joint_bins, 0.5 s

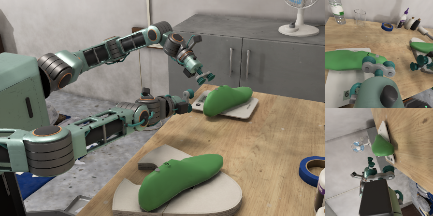R joints 92 -12 82 74 6 12 8, 524 364 111, 29 93 -21, -6 -20 -98, 40. L joints 151 98 51 108 52 -8 86, 533 502 131, 81 -32 -48, -37 -93 0, 40. Torso joints 451. Camera 944 -610 637, -42 78 -46, 89 45 -4

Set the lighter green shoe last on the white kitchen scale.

128 128 128 128 128 128 128 255 138 118 141 147 144 133 158 255 128
